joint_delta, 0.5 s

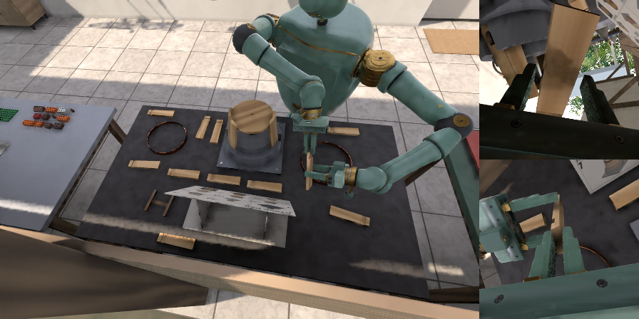R joints 125 -12 -105 90 96 -61 120, 455 217 238, 44 41 -80, 25 -91 -34, 11. L joints 84 78 -94 103 -32 53 38, 487 255 175, 25 -91 -33, 86 6 50, 56. Torso joints 268. Base. Camera 946 356 943, -37 -38 -85, -64 76 -6

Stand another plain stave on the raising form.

R500520503517508496450489 L512522509483456566457500
